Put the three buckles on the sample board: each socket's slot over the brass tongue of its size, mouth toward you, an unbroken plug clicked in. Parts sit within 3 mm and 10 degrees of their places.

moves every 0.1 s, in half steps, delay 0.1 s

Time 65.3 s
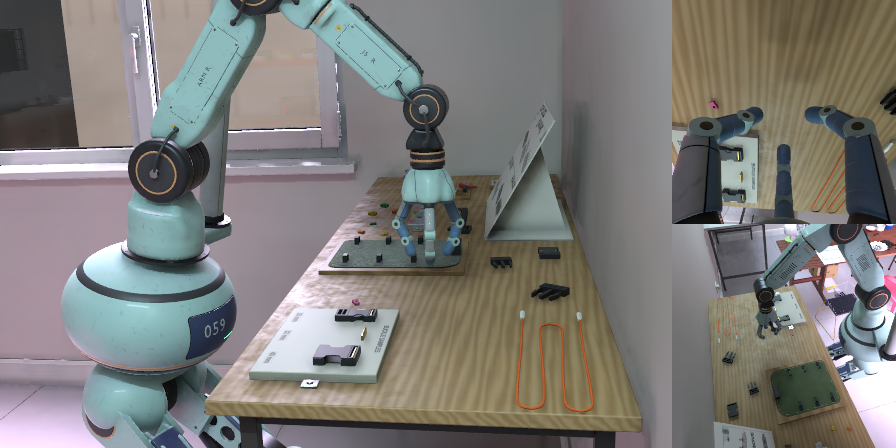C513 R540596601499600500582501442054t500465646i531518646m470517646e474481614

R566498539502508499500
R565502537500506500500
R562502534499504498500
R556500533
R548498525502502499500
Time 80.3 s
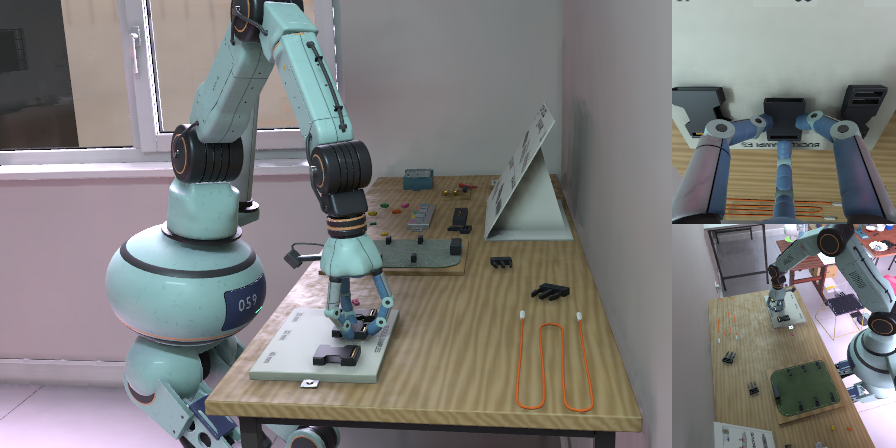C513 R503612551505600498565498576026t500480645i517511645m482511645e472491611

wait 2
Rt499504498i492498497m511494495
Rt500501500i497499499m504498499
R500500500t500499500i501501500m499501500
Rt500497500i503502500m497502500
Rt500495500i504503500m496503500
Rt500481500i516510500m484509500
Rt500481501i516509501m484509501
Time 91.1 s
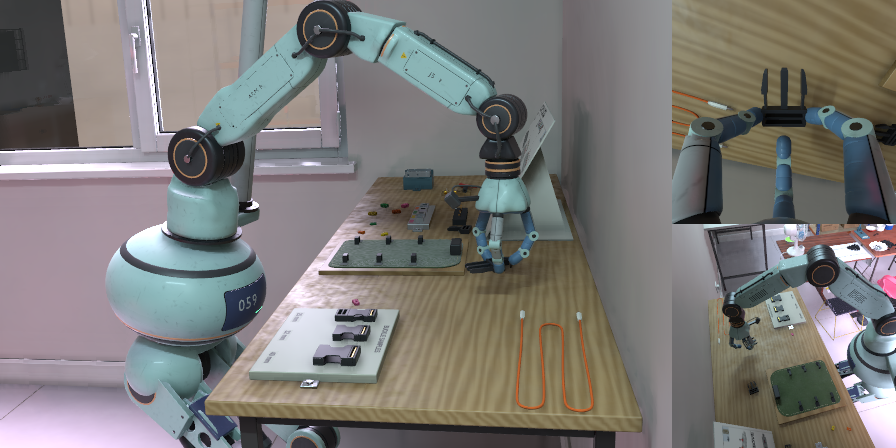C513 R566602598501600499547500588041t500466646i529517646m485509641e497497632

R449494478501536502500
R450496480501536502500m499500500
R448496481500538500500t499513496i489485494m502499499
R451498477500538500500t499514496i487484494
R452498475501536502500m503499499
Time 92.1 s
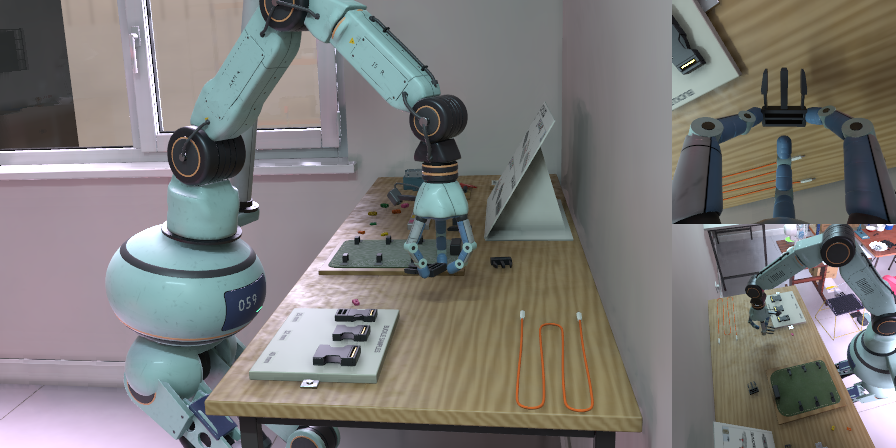C513 R538600585500600500594500535041t500466646i529517646m485509642e483486629

R450498476500536500500t499511497i490486495
R452500475500536500500
R455500476500538500500i491486495
R455502476501538502500m499500500
R452504475501538502500
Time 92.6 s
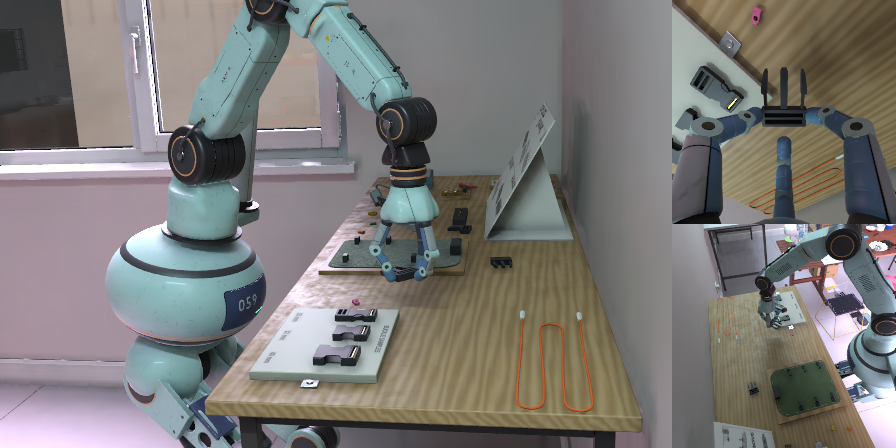C513 R525600578500600500600500500042t500466647i530517646m484509642e477484627

R451502473498538501500
R450500471498536501500t499513496i489485495m501500500
R453500472500536500500i488485494m502499499
R453500472500538500500t499514495
R455500471501538502500t499513496
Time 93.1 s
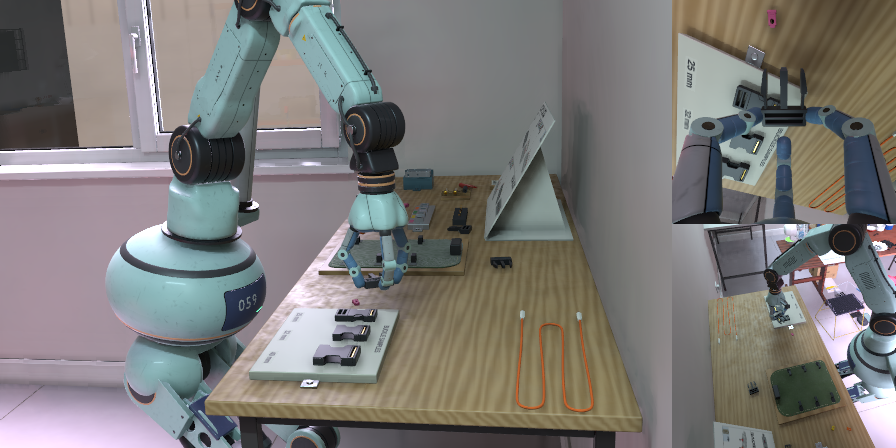C513 R511600571500600500593500464042t500466646i530517646m484509642e472482625

R454500469499538503500
R454500469498536501500
R455500471500536500500
R455502471500538500500
R455504468500536500500
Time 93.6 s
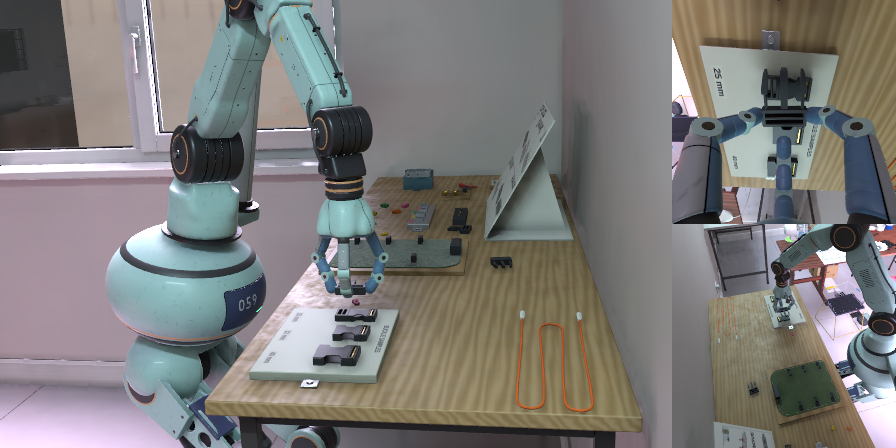C513 R498600562500600500575500434041t500466646i530517646m485509641e468482621

R455504467498536501500
R456502466498538501500
R457504468500538500500
R456508466500538500500
R461510466500538500500
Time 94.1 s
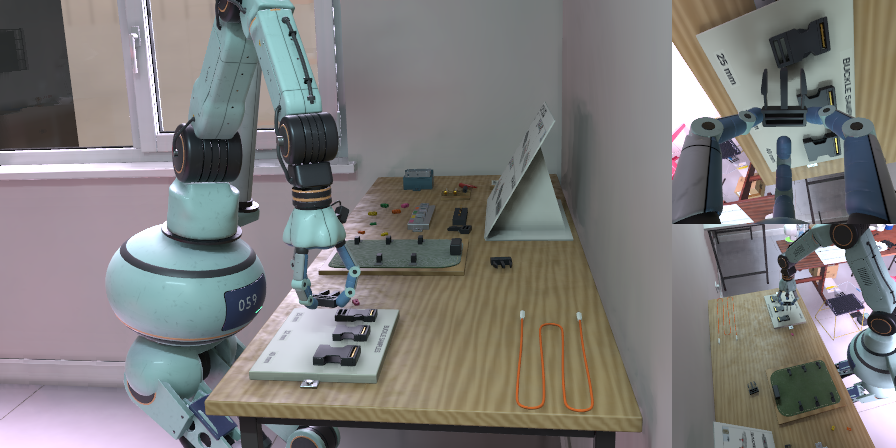C513 R486602553500600500546500411041t500466646i530517646m485509641e464483616

R467510469498536501500
R473508473498530501500
R478504478500524500500
R485504483500516500500
R493502490500508500500
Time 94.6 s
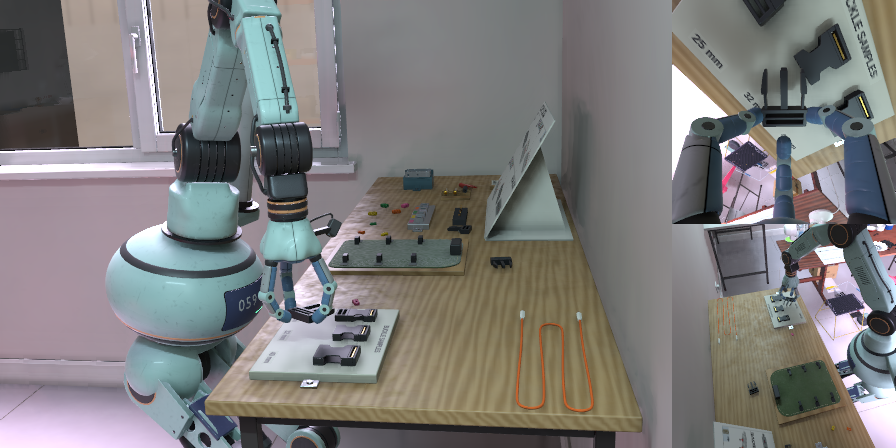C513 R479604546500600500522500402041t500466646i530517646m485509641e462486611

R498500496500504500500
hold
hold
R496502497
R492502493500504500500
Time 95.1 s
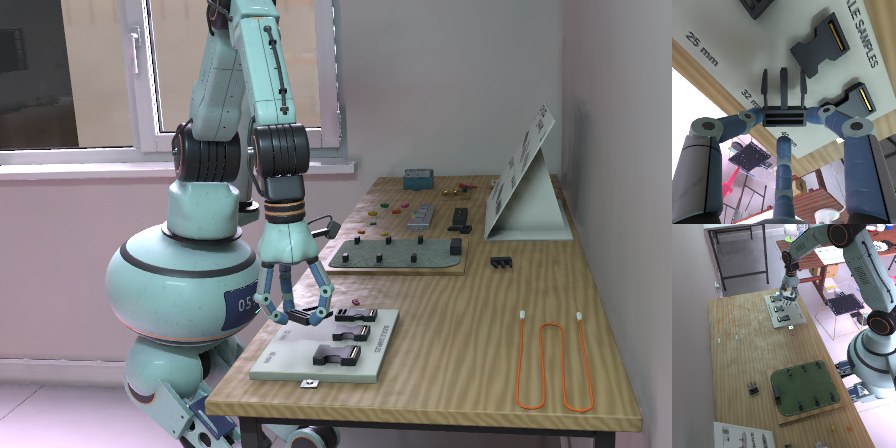C513 R479604545500600500520500402041t500466646i530517646m485509641e462486610

R487502491500510500500
R483502488500516500500
R484502486500526500500
R487504487500532500500
R488504488500534500500
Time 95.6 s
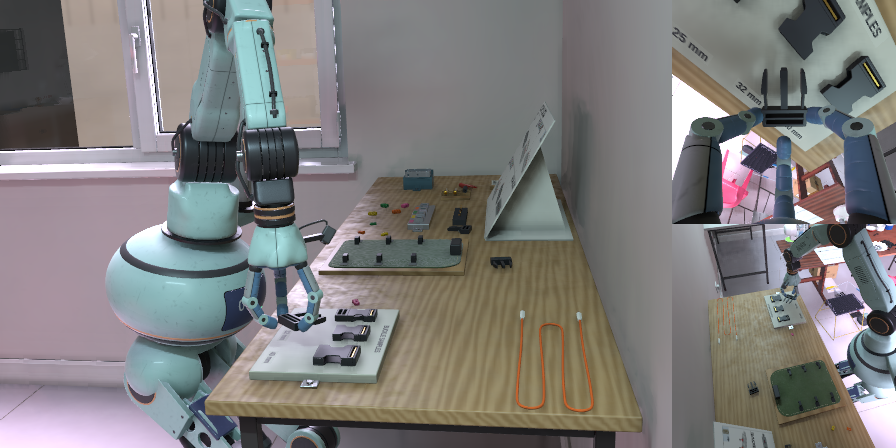C513 R475605542500600500501500400041t500466646i530517646m485509641e460488608

R488504488501536497500
R490504489501536497500
R491502491500538500500
R494502492500538500500
R495504494500536500500
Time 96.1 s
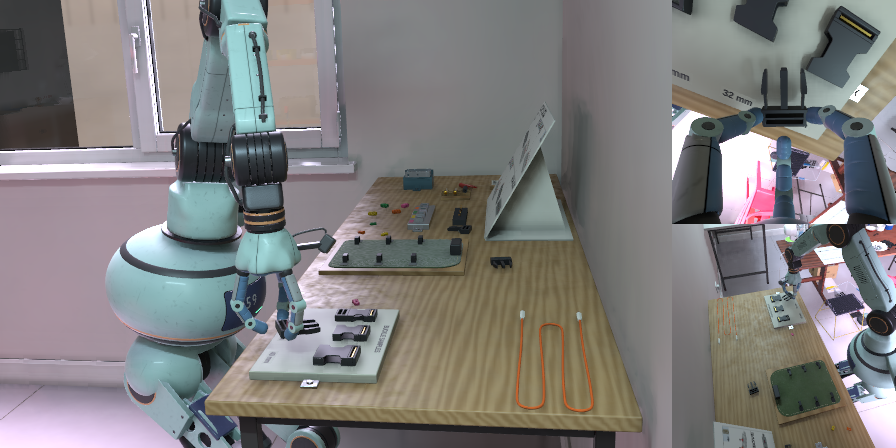C513 R472605539502600501465501406041t500466646i530517646m485509641e459489606

R495504494500536500500
R494506492500536500500
R492508493502536499500
R491510491501532497500
R495516489499520498500
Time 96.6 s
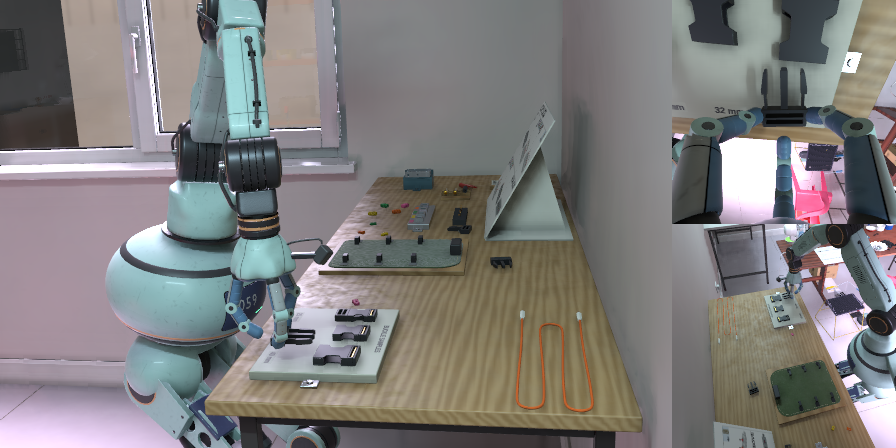C513 R470607537503600501436502423041t500466646i530517646m485509641e458491604

R496520491i487485494
R499518494
R502512495500500500500
R504508498
R502506499
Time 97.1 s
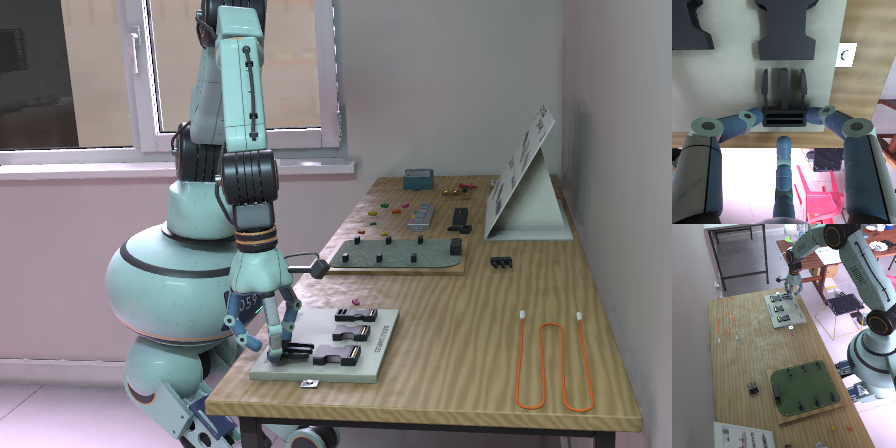C513 R470612535503600501434502425041t500466646i530518646m485509641e459493601

R500504500
R500502500
hold
hold
R501500497
R503500496500498500500
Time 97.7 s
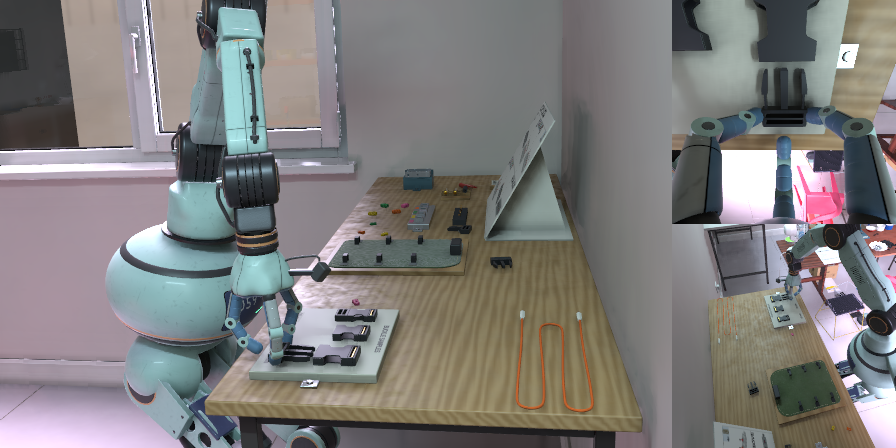C513 R470612535503600501434502425041t500466646i530518646m485509641e459494601

R503500496
R504500496
R505500497
R508498498
R508498498
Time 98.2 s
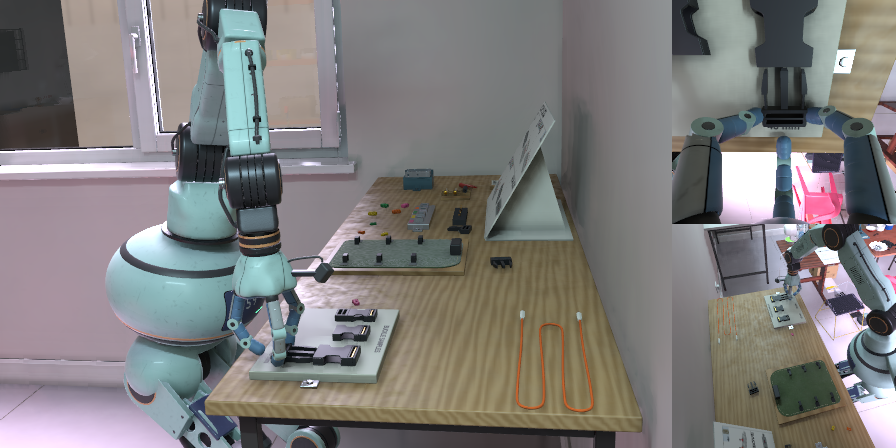C513 R472612534503600501434502425041t500466646i530518646m485509641e459494600

R506500499
R508502498
R509500496
R509500496
R508500498
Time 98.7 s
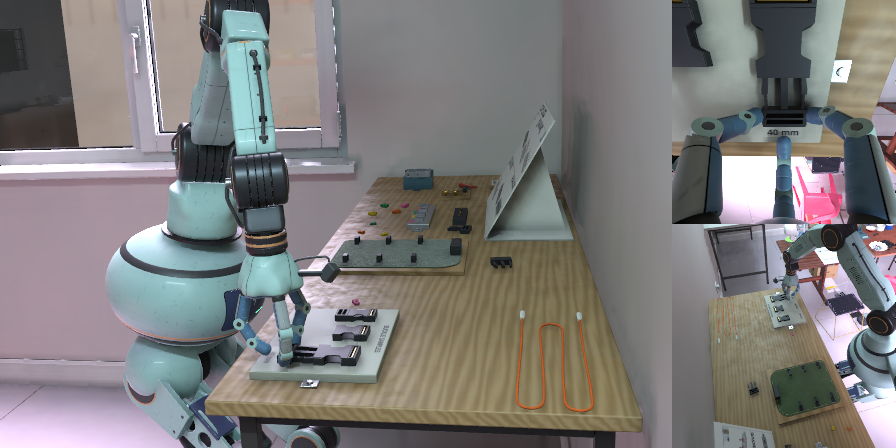C513 R474612534503600501435502424041t500466646i530518646m485509641e460495600

R506500499
R504500500
R504502500
hold
R502500499
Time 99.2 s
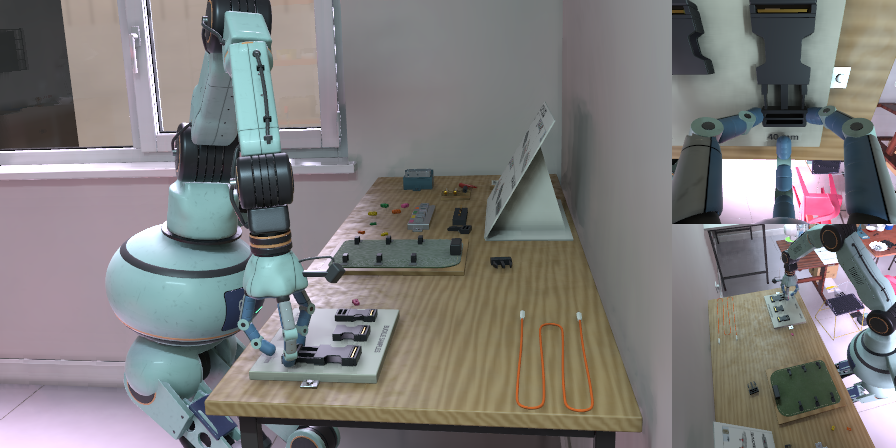C513 R475612533503600501434502425041t500466646i529518646m485509641e461495600

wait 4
R503502501
R505502502
R507502501
R508500498
R508500498
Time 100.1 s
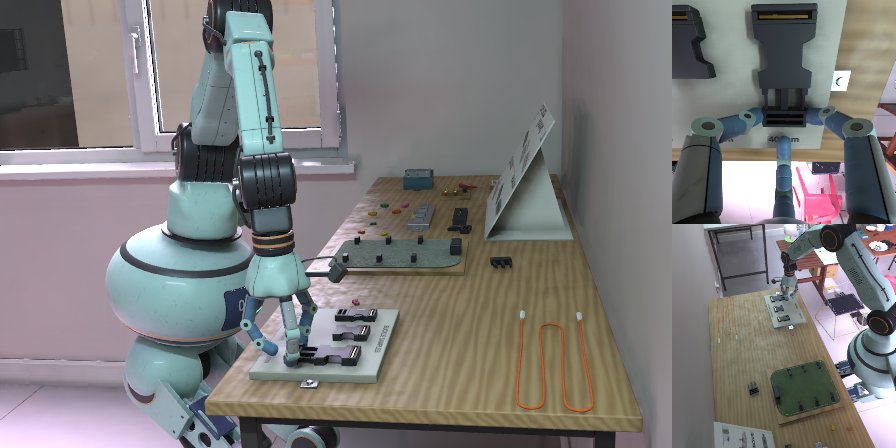C513 R477612533503600501434502425041t500466646i529518646m485509641e461496600

R509500500
R511500499
R511500499
R508500498
R508500498t499512496i489484494
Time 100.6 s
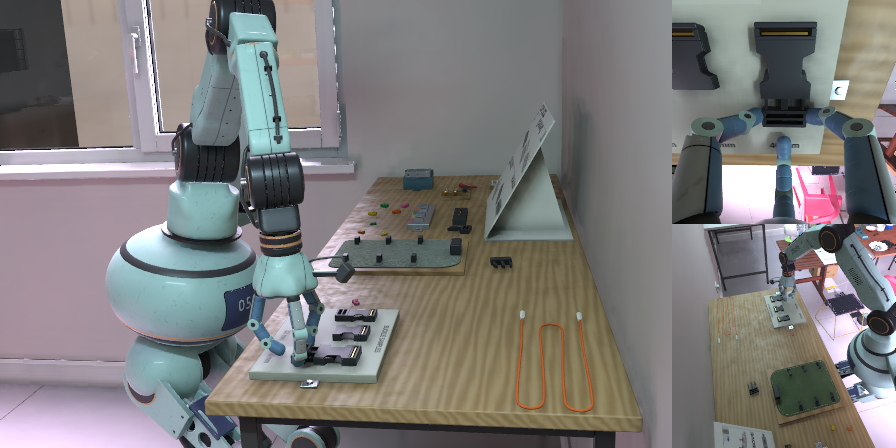C513 R479612533503600501434502425041t500466646i529518646m485509641e462496600

R508500498
R508500498
R507500496
R507500496
R506500499
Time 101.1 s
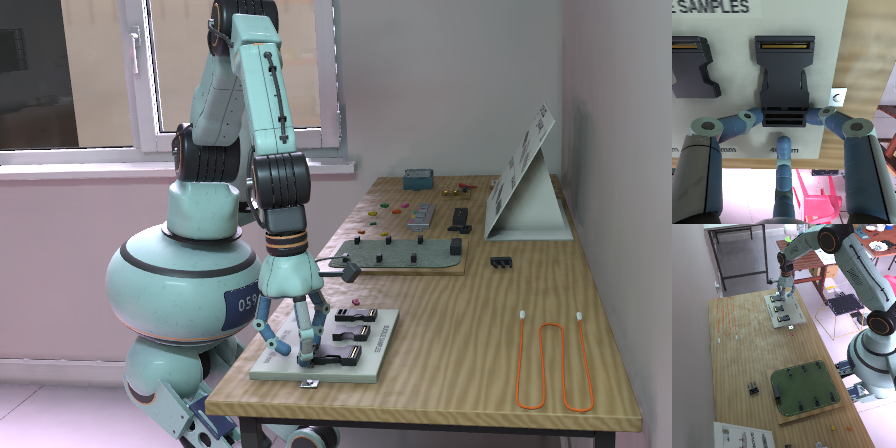C513 R481612532503600501434502424041t500466646i529518646m485509641e463497599

R506500499
hold
R504498498t499513496i489483494
hold
hold
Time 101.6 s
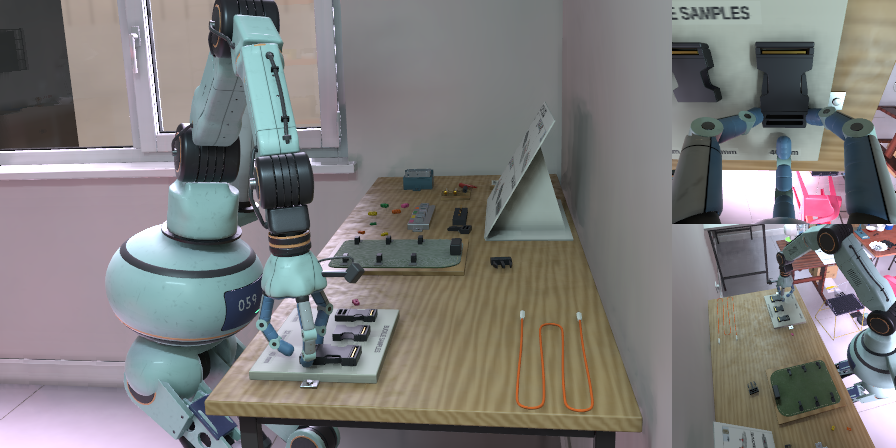C513 R482612532503600501435502424041t500466646i529518646m485509641e464497599

hold
R502500499
R500500500
R498500501
R496500502i490482495
R496500500
R496502500
R496502502
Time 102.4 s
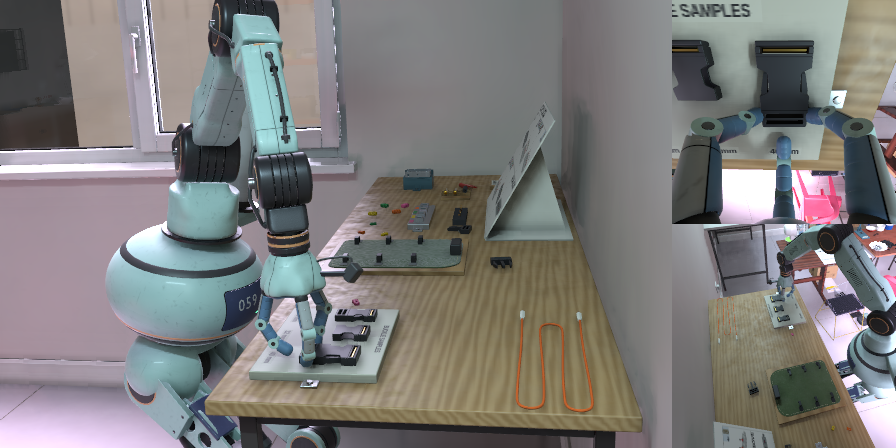C513 R481612533503600501435502424041t500466646i530517646m485509641e463497599

R496502502
R496502502
Rt499513496i487484494
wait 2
R501502502t500507499i493492498
R503502501t500501500i500500501
R502500499t500498500i502501500m498501500
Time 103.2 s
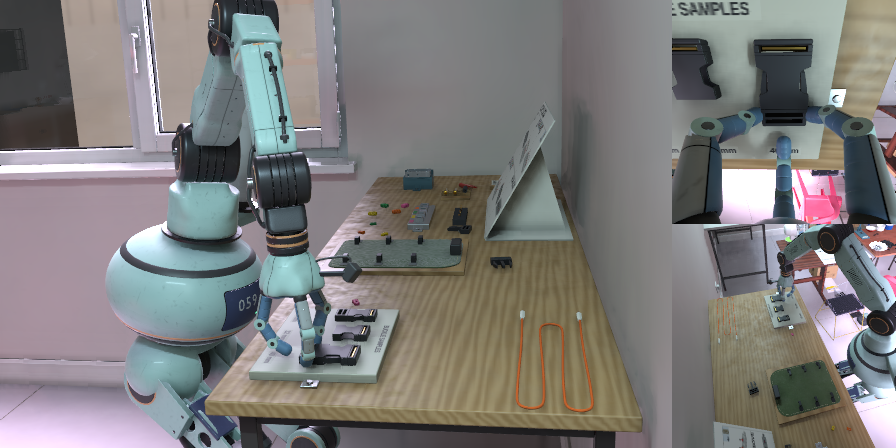C513 R481612533503600500434502425042t500465647i530517647m485509641e463497600

Rt500496499i504502500m496502500
Rt500490500i510504500m484509503
Rt500489500i511505500m482511504
Rt500494500i510506500m483510504
Rt500499500i507505499
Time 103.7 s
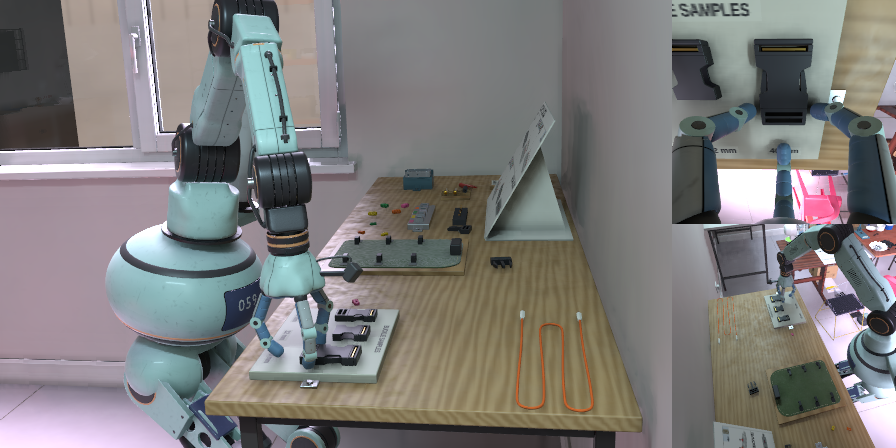C513 R481612533503600501434502425070t500454647i540522647m468518645e463497599

Rt500502500m494503501
Ri499500500m496503501
R500500500i496498500m496503501
R500496500i495497500m496503501
R499492498i496498500m496502501
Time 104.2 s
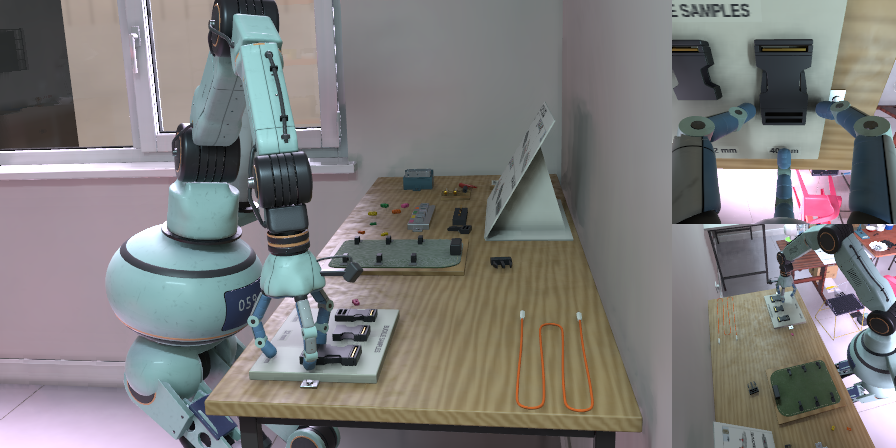C513 R481612533503600501434502424074t500456647i541523646m462522647e463497600

R500484500m499500500
R500478500
R500476500499500503500m501499500
R500476500
R499480498501500502500
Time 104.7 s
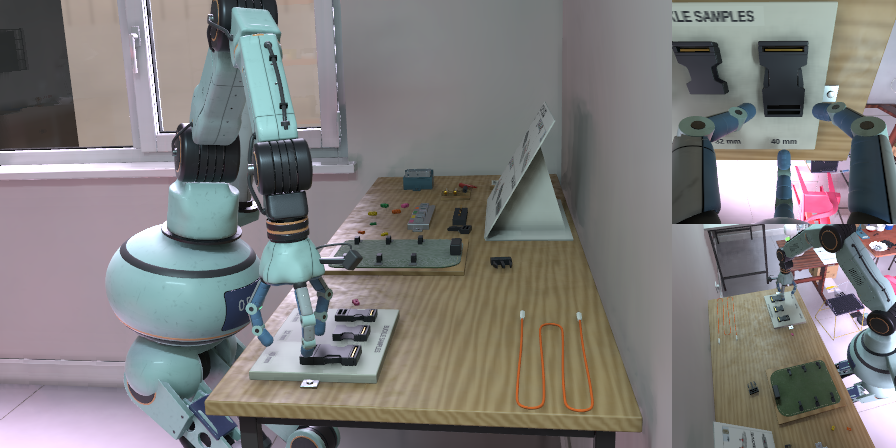C513 R481606533502600500434501424073t500456647i538522646m461522647e463494602

R499486498501500502500
R500494500
R501496502
hold
R500500500498500501500
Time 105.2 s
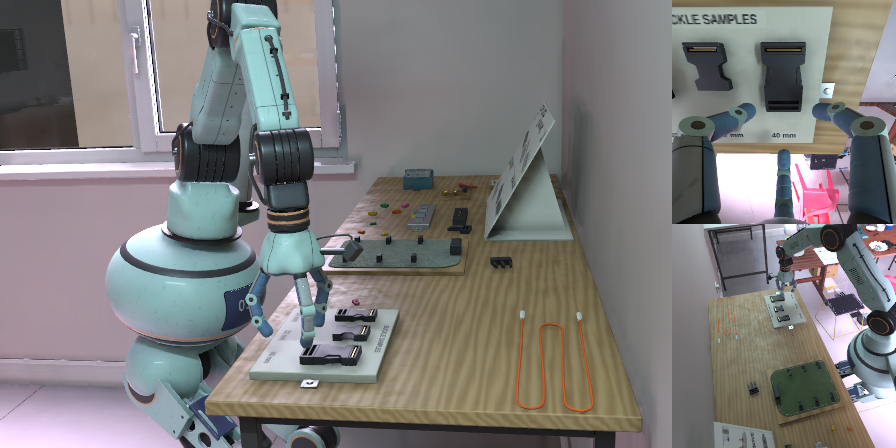C513 R481604533501600501434501424073t500456647i538522646m462522647e463494603

hold
hold
R508496507t500505500i496498500m504497500
R515492517
R524488526500498500500i496498500m504498500
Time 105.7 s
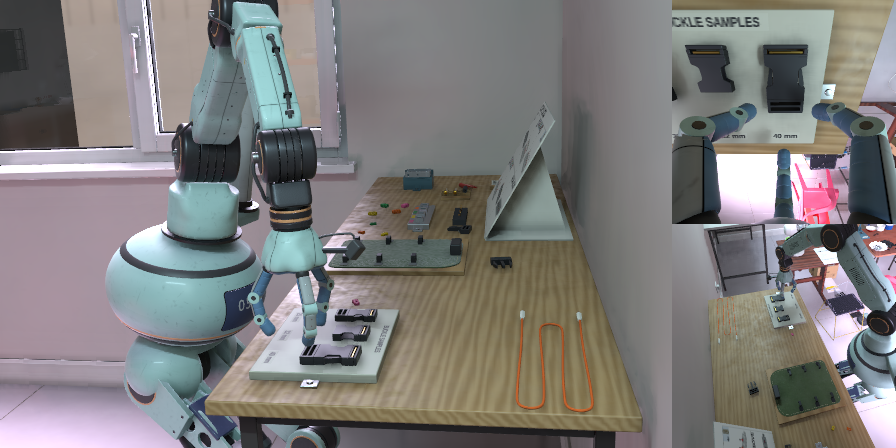C513 R483603534500600500434500424067t500459647i536521646m464520647e463492604

R535488534t500504500i495497500m505497499
R544492543501496502500t500501500i500500501m501500500
R546494549500494500500i500499500
R548494552502492499500i501500500
R552492555502492499500
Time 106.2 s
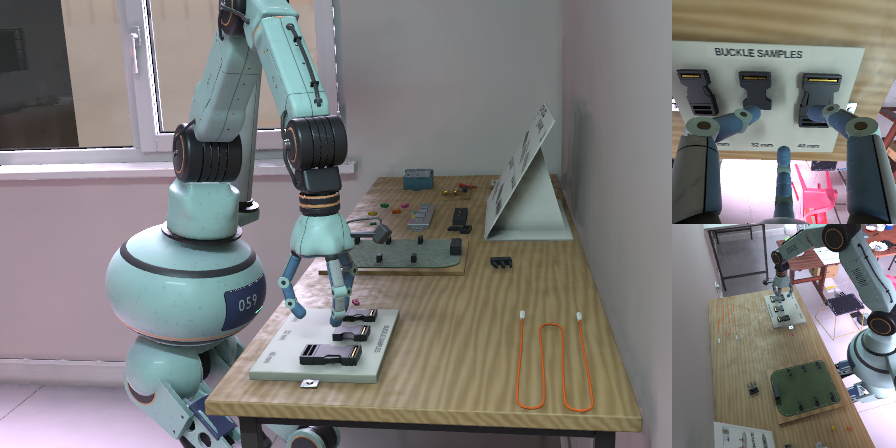C513 R494601546500600500438500421062t500461647i534519647m466519647e467488612

R552492557500492500500
R551490558500492500500
R550494560502492499500
R552496561502492499500
R552496561502492499500
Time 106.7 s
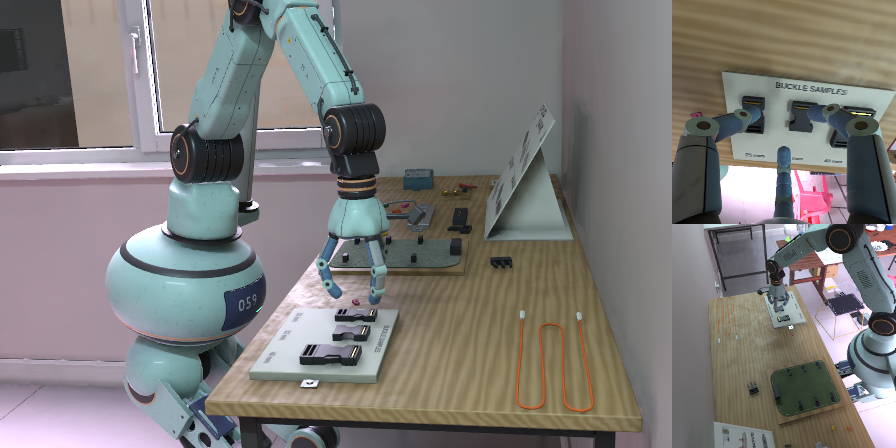C513 R509599562500600500444500417062t500461647i534519646m466520647e472484621

R551498562500492500500
R549500563500492500500
R551498562502490499500
R551498562502490499500
R548500561502490499500
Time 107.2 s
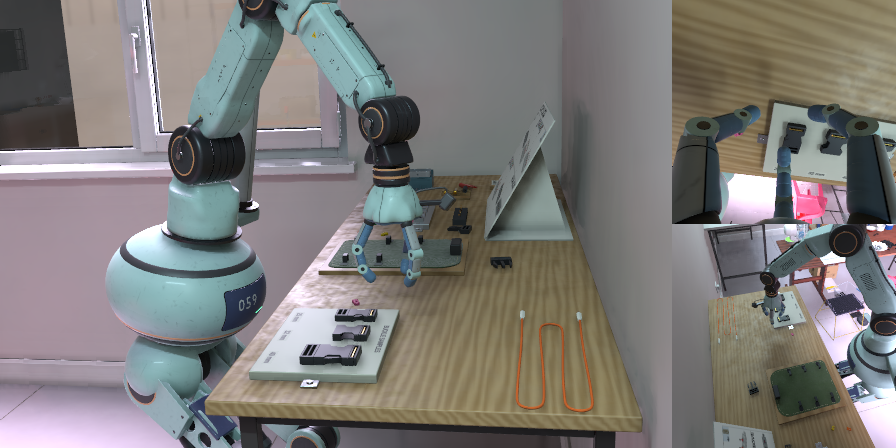C513 R523598580500600500452500412062t500461647i534519646m466520647e475482629

R550500560502490499500
R551498558500490500500
R551502558500490500500
R548504557502490499500
R546504558502488499500
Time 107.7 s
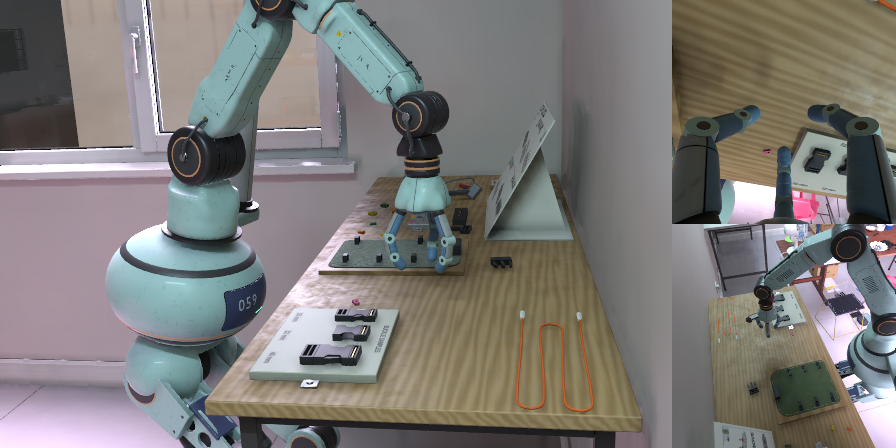C513 R537599596500600500461500408062t500461647i534519646m466520647e480482635

R546502562500488500500
R547502564500488500500
R546502562502488499500
R547504559501488497500
R547506559501488497500
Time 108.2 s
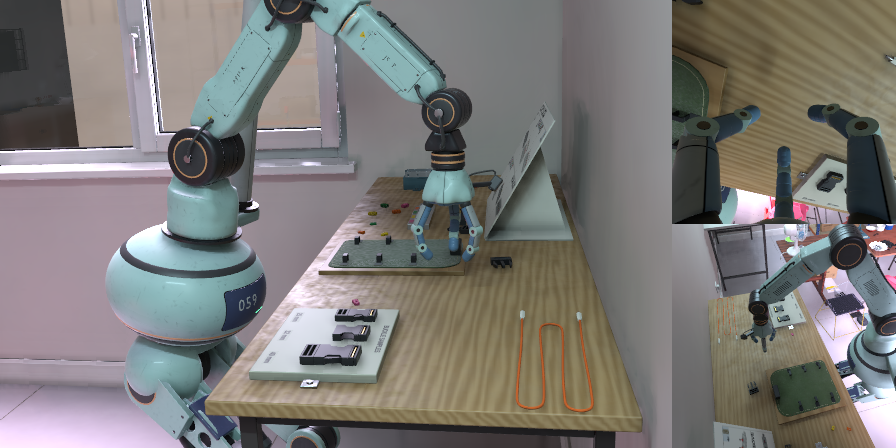C513 R550599613500600500472500404062t500461647i534519646m466520647e486484640

R546506558502488499500
R549504558500488500500
R548504561500486500500
R545506565502486499500
R543508561502488499500
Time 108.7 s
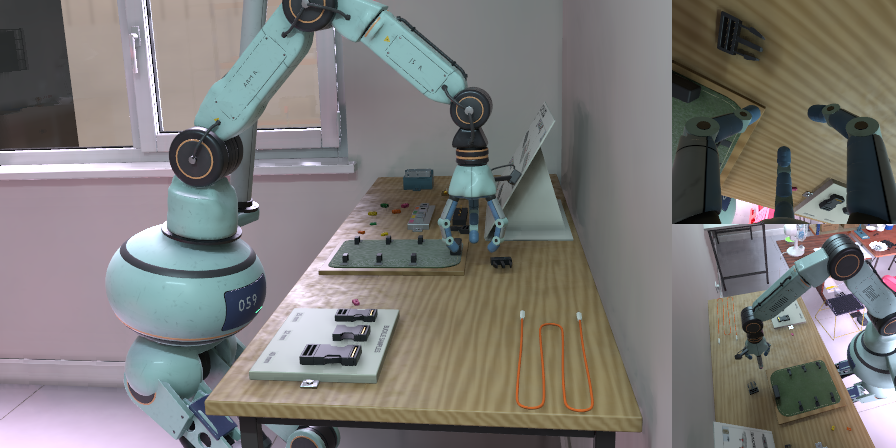C513 R563601630500600500484500401062t500461647i534519646m466520647e493488646

R543512559500488500500
R542514562500488500500
R541516565502490499500
R538520564502492499500
R535526557
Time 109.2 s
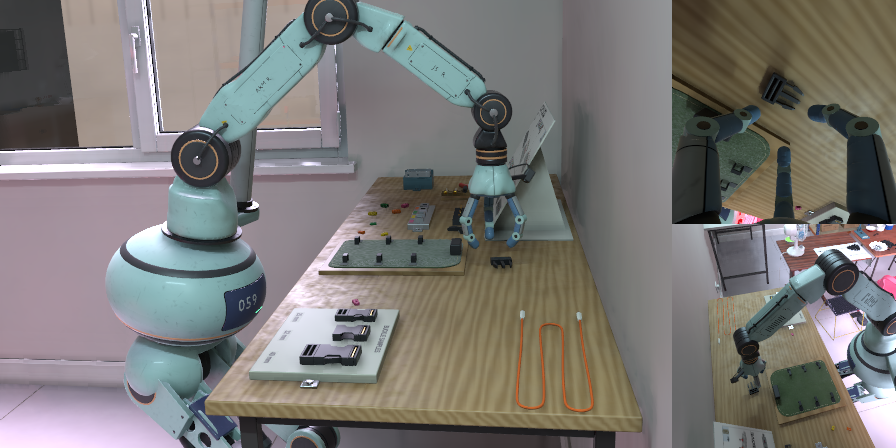C513 R574605648499600500494500400062t500461647i534519646m466520647e502495652

R525534541
R513540527
R506536513
R502528504
R499518503
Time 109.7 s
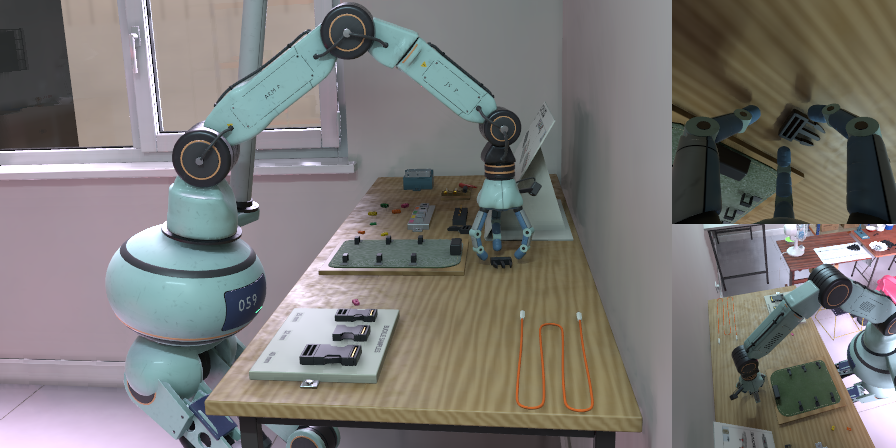C513 R578614654499600501494501400062t500461647i534519646m466520647e507501655

R499510503
R501506502
R500502500
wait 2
R502502499t500512500i490494500m510494500
R502500499500498500500
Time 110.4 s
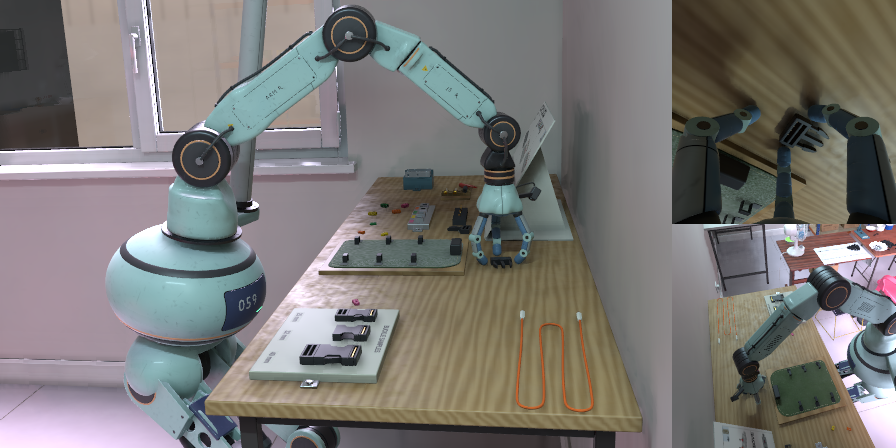C513 R578616655500600501494501400060t500463647i533519646m467519647e508502655

Rt500507500i493496500m508496500
Rt500504498i495497498m506497498
Rt500506497i490495496m511494496
Rt500511496i484492493m516491493
Ri484493494m516492494
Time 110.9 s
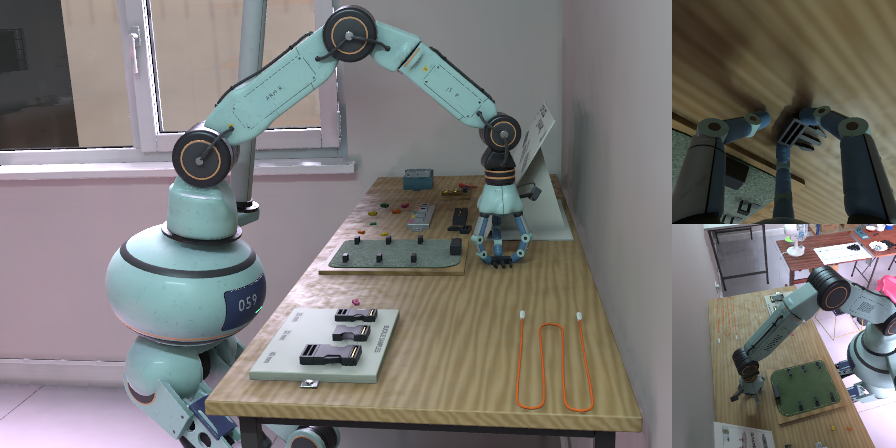C513 R578616655500600501495501400037t500477644i526512645m474512646e508502655

hold
hold
hold
R500496500t500499500i486498495m514498495
R500492500i487498496m514498496
R500484500t500498501m513499496
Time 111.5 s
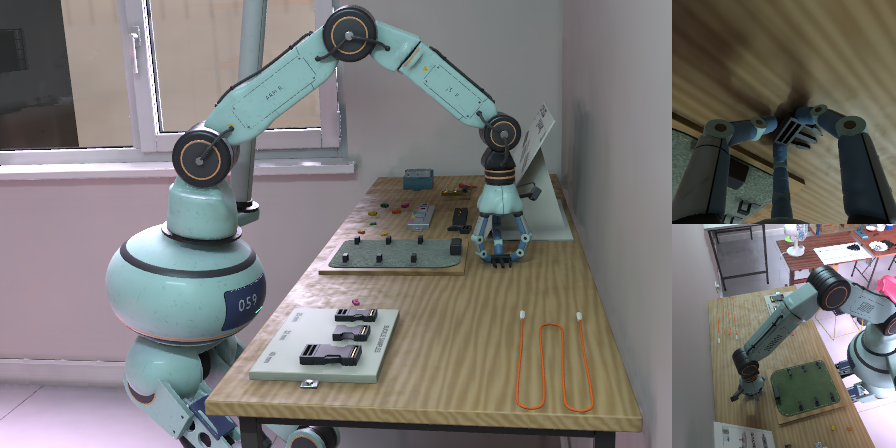C513 R578615655500600501495501400033t500482642i526509645m474509645e508502655

R500476496t500499500i486498495m514498495
R495468489t500501500i485498495m515497495
R486464480i485497495
R472464467500496500500
R458470456500490500500
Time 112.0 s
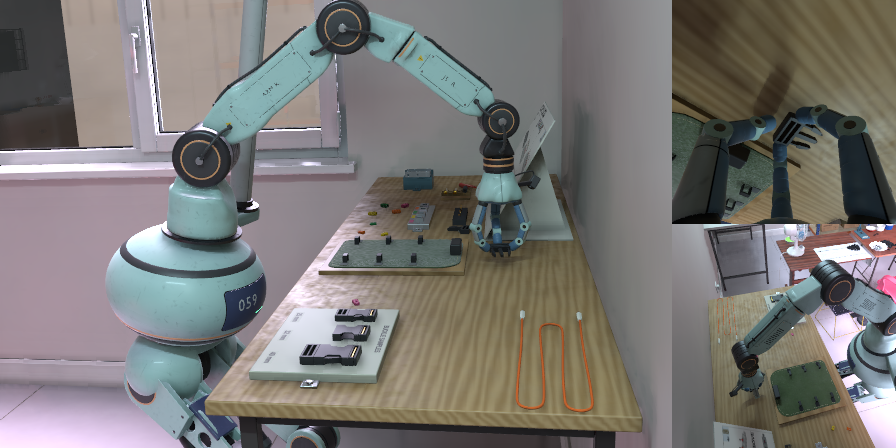C513 R576607651500600501496501400032t500482643i526509645m474509645e502496653

R452476452500482500500i486498496m514498495
R452484452500476500500t500499500i487499496m513499496
R455488453498474501500t500491504i499504502m502503502
R456488455498472501500i498504502m502504502
R454488456500470500500i498505502m503504501
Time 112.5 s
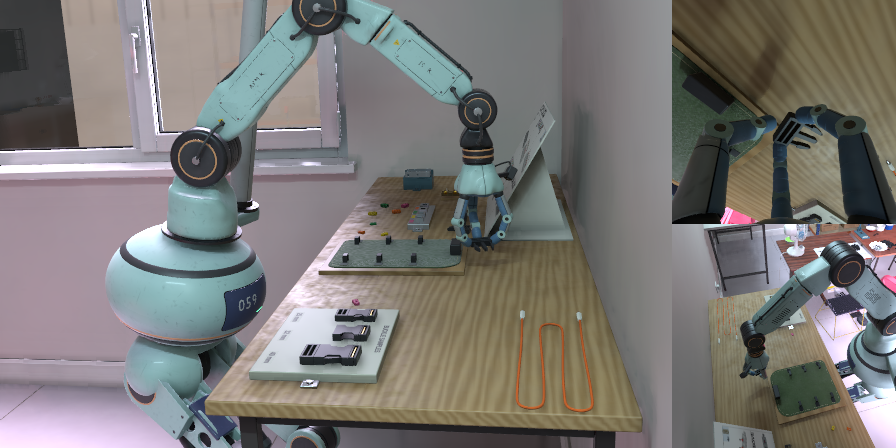C513 R563602638501600500516500401037t500478645i527510646m473510647e493487648

R454492456500470500500i495504501m505504500
R454494456498472501500i494503500m506503499
R456496455497472499500i493502499m506502499
R456496455499472498500m507501499
R455494453500472500500i492499498
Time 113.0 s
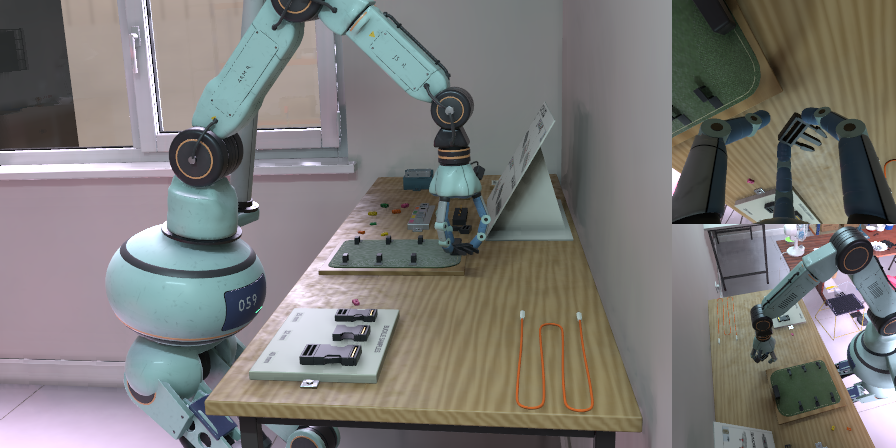C513 R550600626502600500543499410043t500473646i527516649m474516648e484481645

R453494454498470501500i492498497m508499498
R452496457498470501500i491497497
R452498457498472501500i491497497m509497497
R453500459498472501500i490497497m510497497
R452502457498472501500i490497496m510496496
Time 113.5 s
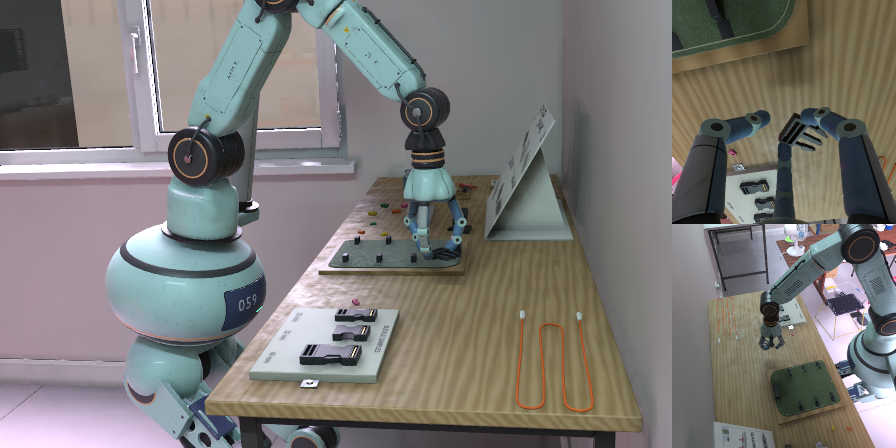C513 R537599614502600500566498425042t500473646i526515648m474516648e477478642

R453502454497474499500i489497496m511497496
R450502453499474498500m511497496
R449502456500472500500i488498496m512498496
R450500453498472501500
R448500450498474501500i487498496m513498496
